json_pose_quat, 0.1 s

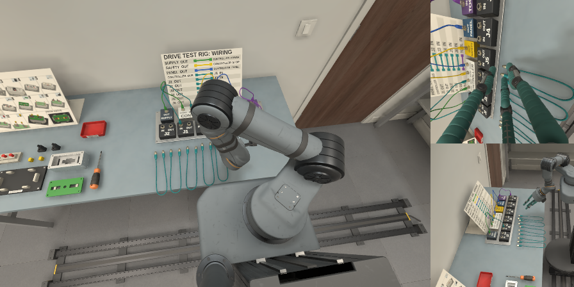R 423 38 112, 60 -7 -79, -56 -75 -35, 31. Base. Head -8 62. Camera 3 160 907, 47 -7 -88, -14 -99 0
{"arm": {"position": [0.423, 0.038, 0.112], "rotation": [0.080, -0.882, 0.343, -0.312], "gripper": 0.031}, "base": [0.000, 0.000, 0.000], "head": [-0.141, 1.082]}

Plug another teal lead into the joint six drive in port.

{"arm": {"position": [0.421, 0.052, 0.081], "rotation": [0.089, -0.896, 0.270, -0.342]}, "head": [-0.143, 1.082]}
